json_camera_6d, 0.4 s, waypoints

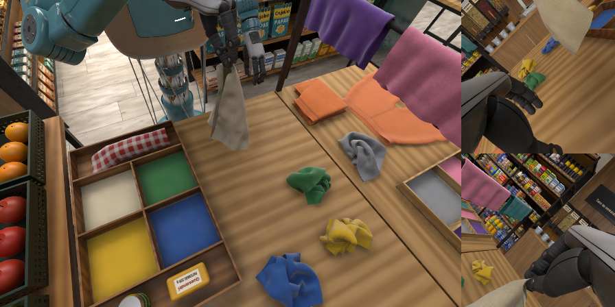R -2 -178 385, 32 73 60, 70 24 -67, 0, tips 11 40 125, 21 48 125, 4 51 126. L 74 -275 735, -1 66 75, -38 -69 61, 60, tips 15 -9 124, 21 -84 125, 4 -84 125. Base. Camera 1379, 4 -53 -85
{"right": {"position": [-0.002, -0.178, 0.385], "rotation": [0.634, -0.638, 0.437, 0.703, 0.240, -0.670], "gripper": 0.000, "thumb": [0.011, 0.040, 0.125], "index": [0.021, 0.048, 0.125], "middle": [0.004, 0.051, 0.126]}, "left": {"position": [0.074, -0.275, 0.735], "rotation": [-0.924, 0.282, -0.258, -0.381, -0.693, 0.612], "gripper": 0.060, "thumb": [0.015, -0.009, 0.124], "index": [0.021, -0.084, 0.125], "middle": [0.004, -0.084, 0.125]}, "base": [0.000, 0.000, 0.000]}

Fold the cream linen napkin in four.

{"right": {"position": [-0.011, -0.222, 0.391], "rotation": [0.719, -0.566, 0.404, 0.606, 0.225, -0.763], "gripper": 0.000, "thumb": [0.017, 0.064, 0.116], "index": [0.019, 0.034, 0.118], "middle": [0.005, 0.043, 0.122]}, "left": {"position": [0.068, -0.270, 0.728], "rotation": [-0.975, 0.149, -0.164, -0.221, -0.691, 0.688], "gripper": 0.060, "thumb": [0.015, -0.009, 0.124], "index": [0.021, -0.084, 0.125], "middle": [0.004, -0.084, 0.125]}, "base": [0.000, 0.000, 0.000]}
